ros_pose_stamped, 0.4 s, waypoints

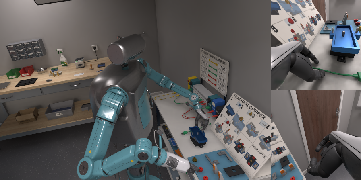R 399 -361 263, 39 60 -70, 84 -54 0, 12, tips 17 28 106, 18 66 108, 6 43 74. L 443 189 14, -23 -47 -85, -89 45 0, 13, tips 16 -27 124, 15 -66 125, 6 -44 74. Base. Camera 425 -960 933, -30 84 -45, 95 28 -13
right_pose: {position: {x: 0.3989, y: -0.3606, z: 0.2625}, orientation: {x: -0.809, y: -0.441, z: -0.343, w: 0.184}}
right_gripper: {position: 0.0115}
right_thumb: {thumb_x: 0.0169, thumb_y: 0.0281, thumb_z: 0.1060}
right_index: {index_x: 0.0176, index_y: 0.0657, index_z: 0.1080}
right_middle: {middle_x: 0.0065, middle_y: 0.0435, middle_z: 0.0743}
left_pose: {position: {x: 0.4429, y: 0.1895, z: 0.0142}, orientation: {x: 0.505, y: -0.819, z: 0.143, w: 0.231}}
left_gripper: {position: 0.0131}
left_thumb: {thumb_x: 0.0160, thumb_y: -0.0268, thumb_z: 0.1240}
left_index: {index_x: 0.0154, index_y: -0.0662, index_z: 0.1251}
left_middle: {middle_x: 0.0062, middle_y: -0.0436, middle_z: 0.0741}
base: {forward: 0.0000, left: 0.0000, turn_left: 0.000}

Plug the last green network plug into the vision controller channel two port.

right_pose: {position: {x: 0.3992, y: -0.3605, z: 0.2624}, orientation: {x: -0.809, y: -0.441, z: -0.343, w: 0.184}}
right_gripper: {position: 0.0116}
right_thumb: {thumb_x: 0.0166, thumb_y: 0.0273, thumb_z: 0.1060}
right_index: {index_x: 0.0176, index_y: 0.0656, index_z: 0.1080}
right_middle: {middle_x: 0.0065, middle_y: 0.0436, middle_z: 0.0738}
left_pose: {position: {x: 0.4420, y: 0.1892, z: 0.0113}, orientation: {x: 0.505, y: -0.819, z: 0.143, w: 0.231}}
left_gripper: {position: 0.0000}
left_thumb: {thumb_x: 0.0173, thumb_y: -0.0466, thumb_z: 0.1186}
left_index: {index_x: 0.0186, index_y: -0.0472, index_z: 0.1195}
left_middle: {middle_x: 0.0063, middle_y: -0.0436, middle_z: 0.0689}
base: {forward: 0.0002, left: 0.0000, turn_left: 0.000}
